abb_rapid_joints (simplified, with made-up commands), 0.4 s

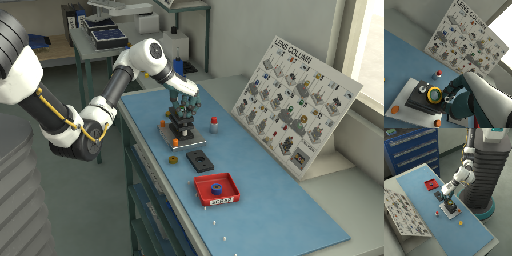R joints 27 3 84 -28 -89 53, 538 -339 983, 0 0 -100, 52 -85 0, 6, tips 15 36 124, 25 56 126, 6 58 125, -10 43 56, -22 42 51. Torso joints 459. Base. Camera -526 -709 1593, 82 27 -51, 31 -95 1
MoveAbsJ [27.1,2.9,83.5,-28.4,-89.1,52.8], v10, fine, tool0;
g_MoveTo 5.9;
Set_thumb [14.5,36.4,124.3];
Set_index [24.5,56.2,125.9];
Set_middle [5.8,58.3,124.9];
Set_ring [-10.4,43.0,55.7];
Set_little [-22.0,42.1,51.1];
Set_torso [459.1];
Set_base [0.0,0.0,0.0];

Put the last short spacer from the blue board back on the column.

MoveAbsJ [27.0,2.9,83.6,-28.3,-89.1,52.8], v10, fine, tool0;
g_MoveTo 22.0;
Set_thumb [15.3,27.0,124.3];
Set_index [24.5,67.6,124.8];
Set_middle [5.8,67.6,125.0];
Set_ring [-10.4,41.0,59.7];
Set_little [-21.0,40.1,54.1];
